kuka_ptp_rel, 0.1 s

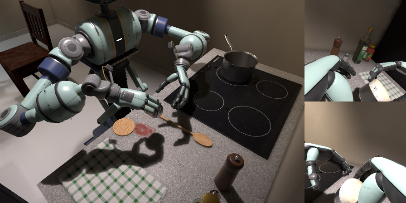R joints 42 66 -27 132 71 -55 52, 488 -182 1078, 14 55 -82, 94 18 28, 55, tips 15 12 124, 21 82 126, 4 82 125, -12 76 122. L joints 75 29 -69 112 -120 48 -90, 506 -109 1081, -20 -79 -58, -97 25 1, 86, tips 15 4 124, 21 -97 126, 4 -97 125, -12 -98 122. Torso joints 379. Camera 817 -528 1560, -49 53 -69, 75 66 -2

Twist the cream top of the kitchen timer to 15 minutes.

R: PTP_REL {A1 -0.11, A2 0.11, A3 0.06, A4 -0.04, A5 0.11, A6 0.14, A7 -0.10}
R: GRIP(39.4)
L: PTP_REL {A1 -0.78, A2 -1.56, A3 -0.36, A4 -0.01, A5 -2.74, A6 0.08, A7 1.59}
L: GRIP(85.9)
